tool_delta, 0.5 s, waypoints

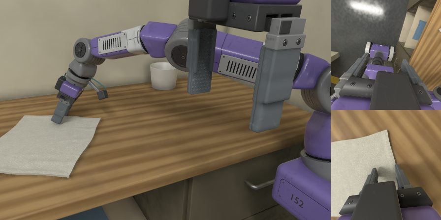R -309 365 785, -47 88 1, 1 0 100, 50. L 68 101 273, 0 100 0, -47 0 88, 94. Camera 387, 1 40 92, 100 -3 0

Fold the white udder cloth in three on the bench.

R499497504500500500497 L500500500
